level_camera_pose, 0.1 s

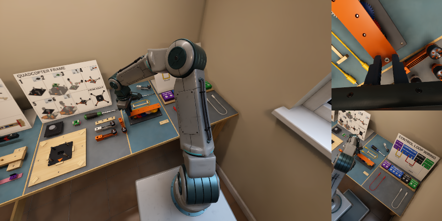R -218 568 490, 0 100 1, -13 1 -99, 18. Base. Camera 643, 0 75 66, 100 0 0
R446642372500600501487501401018 B500500500

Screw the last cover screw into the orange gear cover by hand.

R446642372500600501535501406018
